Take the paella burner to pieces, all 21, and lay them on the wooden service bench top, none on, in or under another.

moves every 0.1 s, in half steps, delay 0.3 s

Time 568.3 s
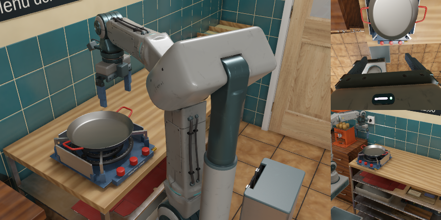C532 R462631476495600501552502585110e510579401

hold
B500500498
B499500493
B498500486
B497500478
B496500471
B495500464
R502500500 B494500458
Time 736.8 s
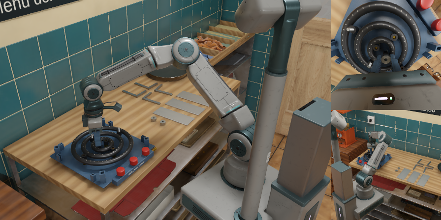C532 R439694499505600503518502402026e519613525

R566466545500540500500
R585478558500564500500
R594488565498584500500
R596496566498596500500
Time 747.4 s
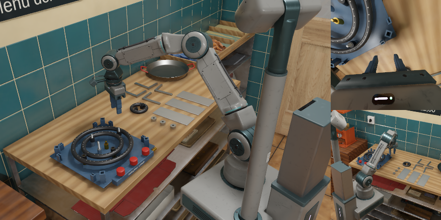C532 R446689548497600496443501582046e530606526

R447500404500478500500
R459500424500490500500
R478500458500496500500
R493500487
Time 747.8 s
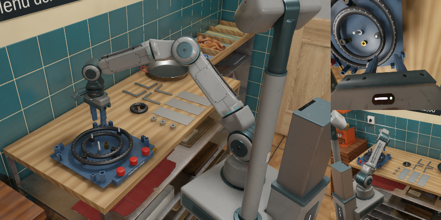C532 R430689521498600495420502560046e517610517

hold
hold
R500526500
R500550500
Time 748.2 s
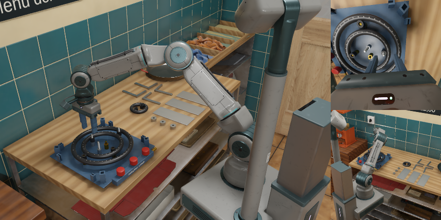C532 R426689513499600495419502558046e514612515

R500558500
R500548500
R502528502
R500508502
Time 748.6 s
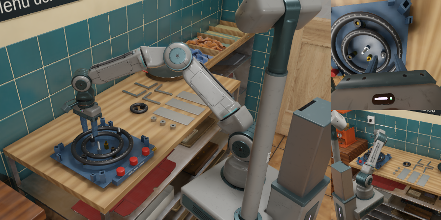C532 R426696513499600495419502558046e512614516

R500500500
R500500500500500502460
R500500500500500500460
R500498500500500500465
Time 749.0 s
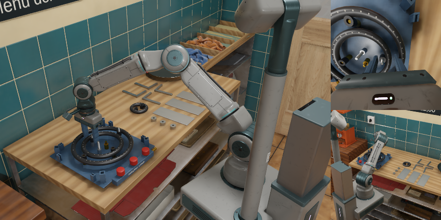C532 R426701513499600495419502558046e511615517

hold
hold
hold
R502474498
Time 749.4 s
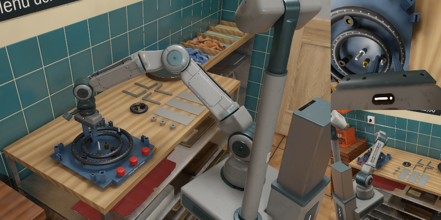C532 R426701513498600495419501558034e511615517

R502450498
R502436498
R502438504500502498500
R506444523500512498500
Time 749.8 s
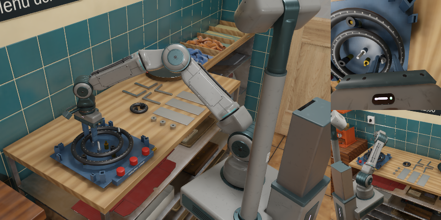C532 R426696513498600495419501558034e513613516

R512452543498524500500
R516466564498544500500
R517478572500560500500e512498517
R514488568500568500500
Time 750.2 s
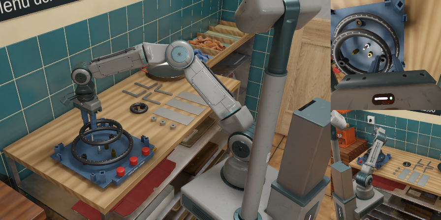C532 R427684518498600495424501565034e516610515

R512496561498570498500
R511498555498570498500
R511502553500568498500
R513500553500568500500
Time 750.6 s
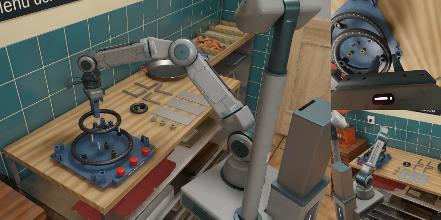C532 R430681533496600497465502594034e518610518

R515500554500568500500
R513500553500570500500
R513504552498570500500
R511506551498568502500
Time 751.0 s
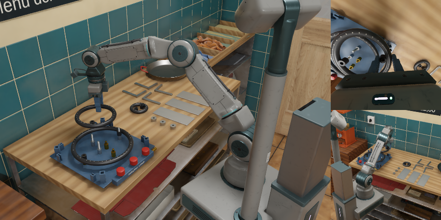C532 R434682546495600500517501598034e518610519

R511508553500568502500
R513510553500570500500
R513514553500570500500
R513514552500570500500
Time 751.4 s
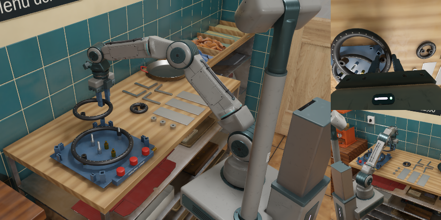C532 R436683556495600501560502580034e517612521

R513512552500568502500
R511514551500568502500
R513518552500570502500
R511522551500570500500
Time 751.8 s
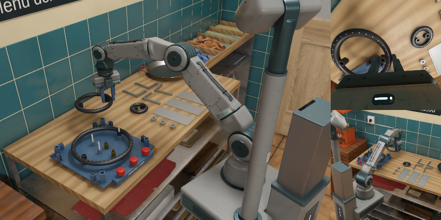C532 R440687569497600504595501531034e515616524

R509524551500570500500
R509530551500568502500
R513536552500568502500e497532528
R515552556502564502500e497538532
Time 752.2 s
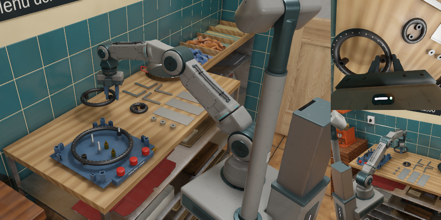C532 R444692580500600505597501478034e513623528

R513566555502554500500
R508566537500532500500
R503554514
R502530502502502502500
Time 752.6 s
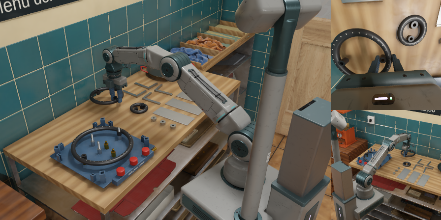C532 R447701590502600505579501439034e512629532

R500510500502502502514
R500500500502502502510
R502500500502500500500
hold
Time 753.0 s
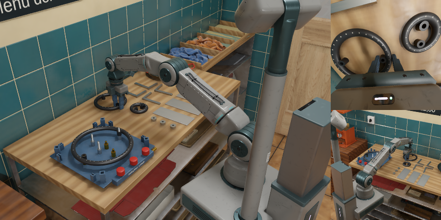C532 R447711593502600504572502431048e510636536

hold
hold
R498468498
R499436494500496500500
R504416476500480500500
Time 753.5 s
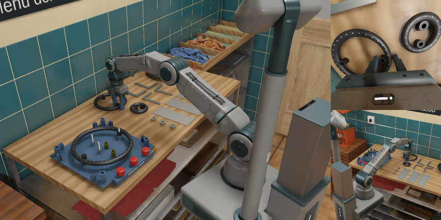C532 R447711593502600505572502431045e511635535

R510418457498464500500
R513430433500444500500
R514450417500428500500
R515466407500422498500
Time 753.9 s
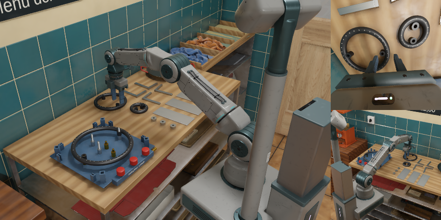C532 R447700591502600505577502436045e512630533

R513480403500422498500
R514490399498422500500
R516494399498422500500
R519498403500422500500
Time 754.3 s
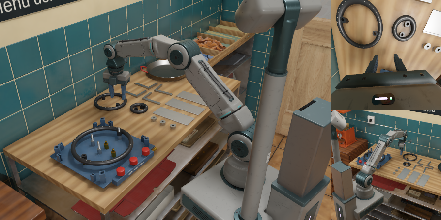C532 R450688572499600506599502488045e522609521

R517502403500422498500e535464475
R516506399500424498500
R516508399498430500500
R513510403498452500500
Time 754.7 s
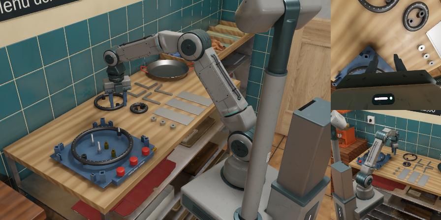C532 R452687553496600504592502539045e528601515

R510508419500474500500
R505506452500488500500
hold
R502500500
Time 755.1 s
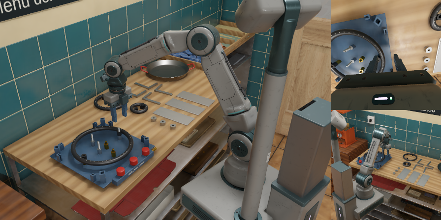C532 R455689532495600502562502578045e534594509

R500500500
hold
hold
hold
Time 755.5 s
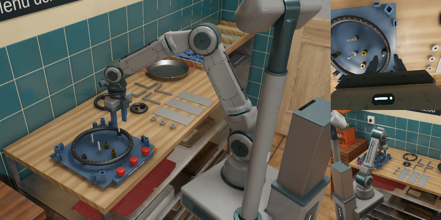C532 R456689526494600502558502581045e534593506

R500500500
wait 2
R498526500500500500505
R498550502
R498556502500500500497
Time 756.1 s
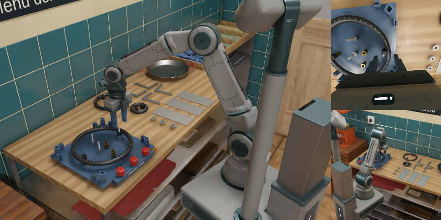C532 R455689525494600502558502581045e534593506

R500548500
R500528500500500500500
R500510500
hold
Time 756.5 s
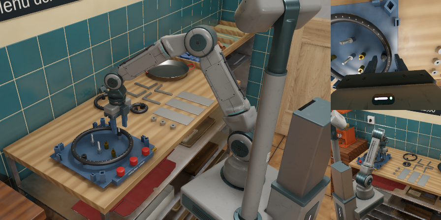C532 R455698526495600502558502581050e531596508

R500498500500500500460
R500498500500500500460
R498500500500500500490
R500500498500500500490
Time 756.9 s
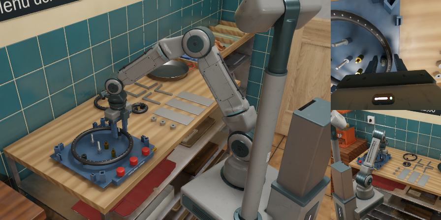C532 R455702526495600502558502581046e530597509

R500500498500500500490
hold
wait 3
R500474500
R500450502
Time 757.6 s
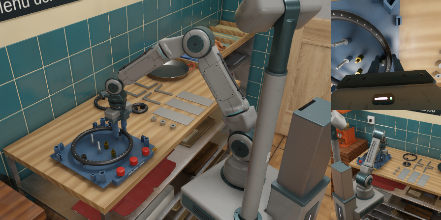C532 R455702526495600502558502581035e530597509

R502436502
R505436507
R516440520498502502500
R535448536498506502500
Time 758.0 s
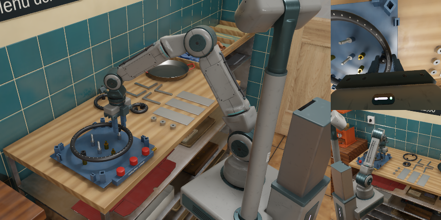C532 R455693526496600503558501582035e532594507

R561458558498510502500
R581468576498516502500
R592478585498524502500
R594488587498530500500
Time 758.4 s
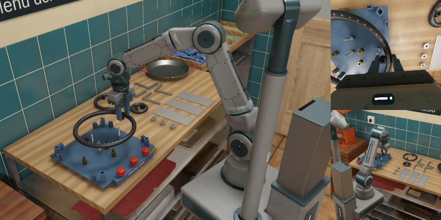C532 R463682533495600502561501579035e541590505

R594494587498536500500
R596498588498540502500
R600502586500540502500
R600506586500540502500
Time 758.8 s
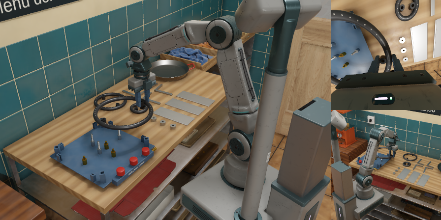C532 R484680553496600503577501564035e551586505

R596508584500540502500
R594510584500540502500
R594512587500540502500e522512538
R594516589498540502500
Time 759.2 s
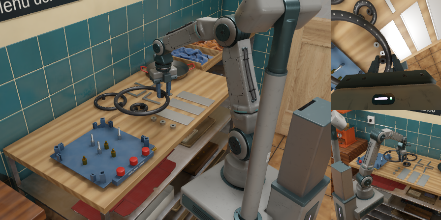C532 R503681569496600504591502541035e556586506

R594518589500540502500
R592518589502540502500
R592520589502540502500
R592524591500540502500
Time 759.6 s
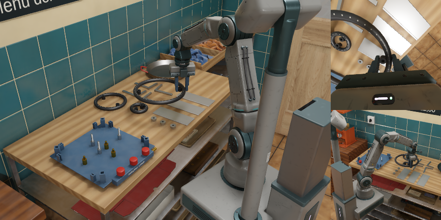C532 R527685590498600505600502507035e561589517

R590528589500540502500
R590530587502540504500
R592530587502538502500
R592530587502534502500
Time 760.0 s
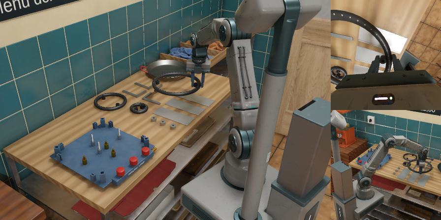C532 R546690607500600505598501479035e563594526

R590536587502528502500
R588540583504520502500
R579544572504514502500
R565546559
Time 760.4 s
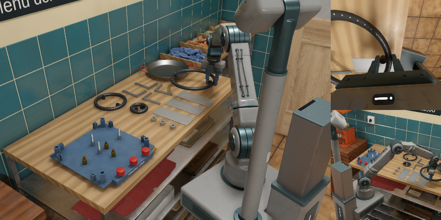C532 R569698628501600505587502451035e569609545

R539546536502502502500
R515540515
R502522502
R498506500502500502515
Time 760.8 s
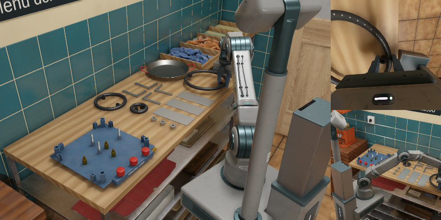C532 R583707640501600505583502445035e575621555

R498502500502500500510
hold
hold
hold
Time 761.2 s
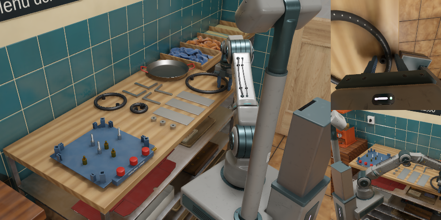C532 R584712641500600506583503444050e576625557

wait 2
R498472498
R495440493500498502485e508476485
R484420482e501458472
R467422467500494500500e488446463
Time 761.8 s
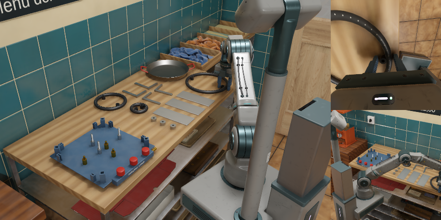C532 R584712641501600506583503445045e576624557

R443430446500486500500
R427440427500480500500
R418454414498472500500
R410468409498464500500
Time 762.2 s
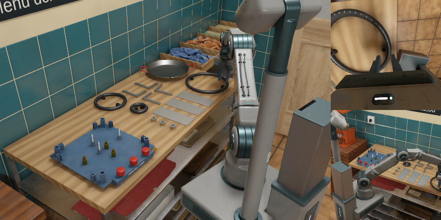C532 R578695636500600506585503448030e574611548

R407478407498456500500
R407484405498450500500
R407486403500448500500
R407488403500446500500
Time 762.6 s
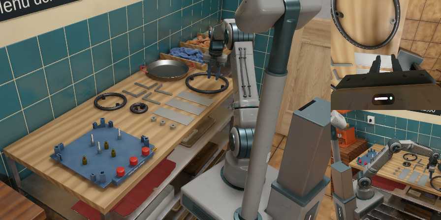C532 R562687620499600506594503465030e569600535

R407492405498446500500
R406496409498446500500
R405498406500444500500
R405496400500444500500
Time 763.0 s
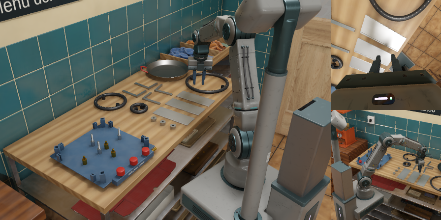C532 R541683599497600506600503504030e565590520

R407498401498446500500
R407502407498446500500
R405504406500446500500
R403504406500446500500
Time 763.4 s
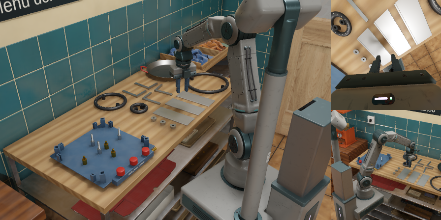C532 R520683579495600504589502545030e561586509

R407502405500444500500e480502494
R409504407500444500500
R409506405498446500500
R407508405498446500500
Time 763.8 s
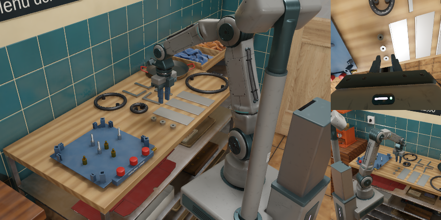C532 R495683555495600502559502580030e556585503

R407508407500446502500
R406506411500446502500
R406506409500446500500
R405508406500448500500
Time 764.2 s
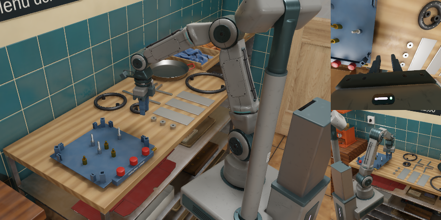C532 R474685534495600499521502598030e548587504

R405508404500456502500
R409506407500462502500
R409506407500468500500
R411508407500476500500
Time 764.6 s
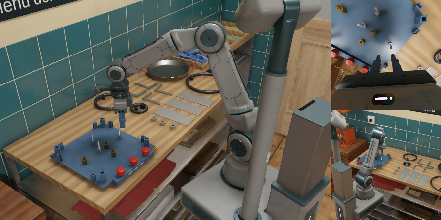C532 R453686513496600497482502598030e533594506

R414512411500486502500
R425512422500492502500
R454508453
hold
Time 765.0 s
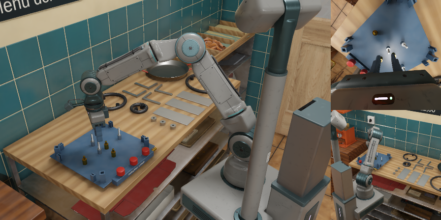C532 R433688493497600496461502592030e516604502

hold
R502498500
R500504498
R500520500
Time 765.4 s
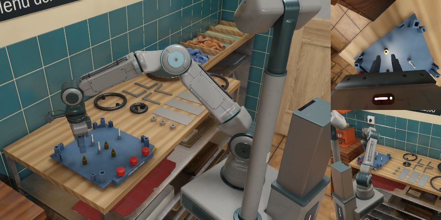C532 R425689485496600496459502591030e510608500

R500538502e491514511
R500552502
R500554504
R500548502
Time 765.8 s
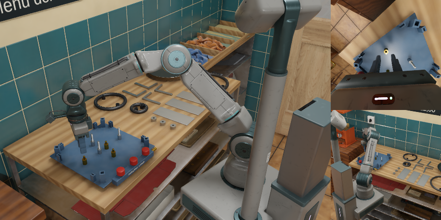C532 R425691484496600496459502591030e510608500

R500538500
R500522500
R500508502
hold
